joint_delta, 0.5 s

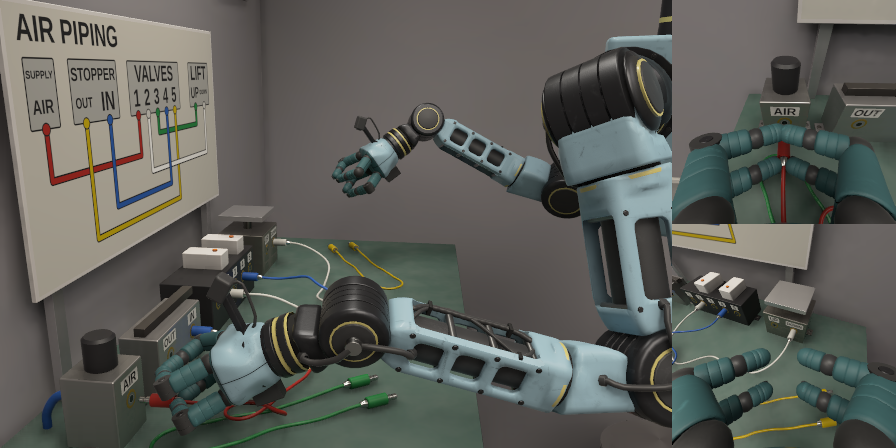R joints 42 9 -28 86 49 -67 68, 624 12 153, 48 66 -57, 81 -59 0, 22, tips 19 -19 109, 19 19 109, -19 19 109, -19 -19 109. L joints -23 3 50 121 31 -41 78, 372 587 58, 77 50 -41, 54 -84 0, 0, tips 19 3 109, 19 -6 110, -19 -10 110, -19 9 110. Torso joints 707. Base. Camera -128 888 380, 63 -73 -25, -76 -65 0

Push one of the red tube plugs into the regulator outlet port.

R500500500500500500500499t500500500i500500500m500500500r500499500 L525518494475490495502500t500488489i500520481m500520480r500479480 B500500500
